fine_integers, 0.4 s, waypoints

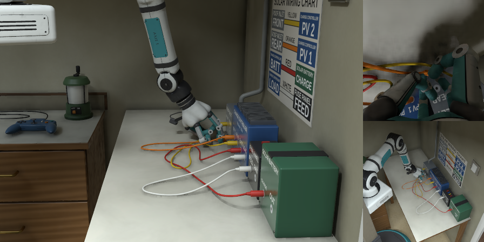R 684 76 6, 53 -23 -82, 75 -33 57, 31, tips 0 28 100, 26 -8 108, 13 16 148, -13 17 148, -25 -8 109. Base. Camera -26 -1052 456, 44 85 -28, 89 -46 0
68403,7550,579,21757,14102,4474,3074,0,2803,10026,2553,-816,10777,1288,1645,14767,-1300,1673,14758,-2545,-845,10870,0,0,0

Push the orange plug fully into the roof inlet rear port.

68383,7579,469,21765,14110,4457,1107,0,2799,10030,2567,-813,10787,202,731,14118,-145,654,14147,-2474,-817,10873,21,-11,-3
